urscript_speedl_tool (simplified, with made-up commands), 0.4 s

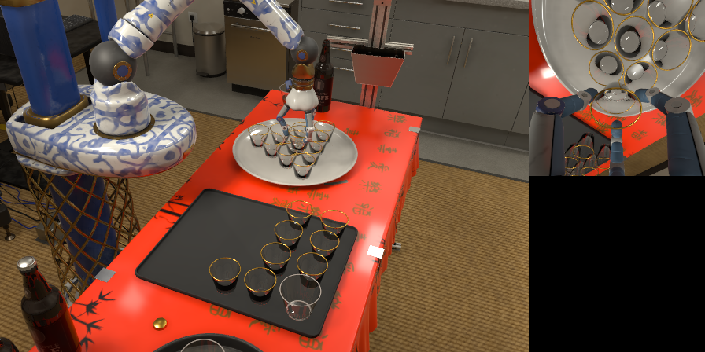R 113 724 1229, 1 100 0, 99 -1 -13, 60, tips 0 -39 146, 32 19 146, -32 19 146. Base. Camera 865, 1 58 81, 100 -1 0

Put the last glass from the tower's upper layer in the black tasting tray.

speedl(in_tool([-0.224, -0.057, 0.007, 0.00, 0.00, 0.00]), a=5)
rq_move(174)
set_thumb([0.000, 0.000, 0.000])
set_index([0.000, 0.000, 0.000])
set_middle([0.000, 0.000, 0.000])
set_base([0.000, 0.000, 0.000])
